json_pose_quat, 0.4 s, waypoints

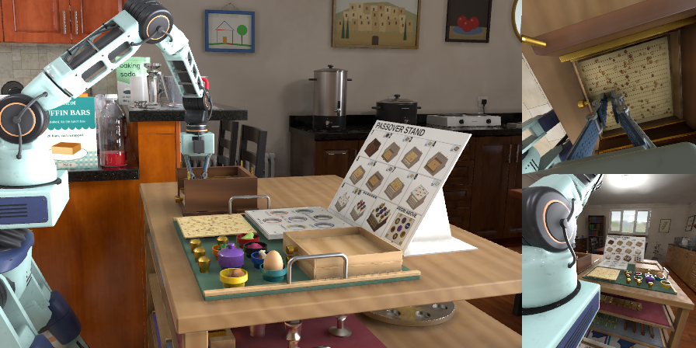R 448 290 42, 0 0 -100, 100 2 0, 11. Base. Camera 277 -1269 376, 22 96 -17, 97 -23 1
{"arm": {"position": [0.448, 0.290, 0.042], "rotation": [0.000, 0.700, 0.714, -0.001], "gripper": 0.011}, "base": [0.000, 0.000, 0.000]}

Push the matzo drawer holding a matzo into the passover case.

{"arm": {"position": [0.453, 0.292, 0.041], "rotation": [0.002, 0.700, 0.714, 0.000]}}
